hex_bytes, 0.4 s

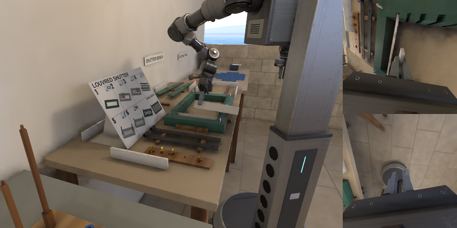R 744 288 1405, 0 100 0, 100 0 -1, 15. L 155 360 1077, -26 82 -52, 29 57 77, 7. Base. Camera 446, 0 37 93, 100 0 0

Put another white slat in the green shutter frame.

800800800800800800DDAA1C8037FD800800800FFF800800800
